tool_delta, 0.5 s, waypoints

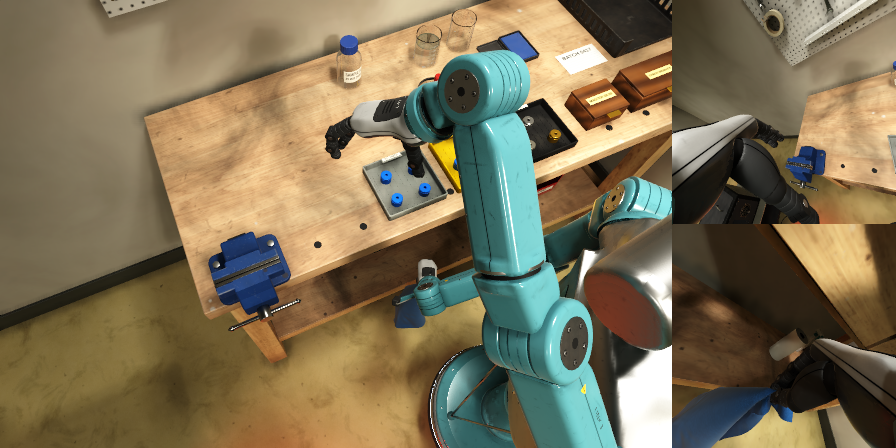R 218 1325 482, 12 99 5, 13 -6 99, 0, tips 14 38 125, 22 48 125, 5 48 125. L 42 556 386, 0 100 0, 93 0 -37, 96, tips 15 12 123, 21 -106 124, 4 -106 125. Camera 1919, -3 89 45, 100 3 0

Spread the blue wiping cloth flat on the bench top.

R500500500t506538479i496475486m500488493 L500500500
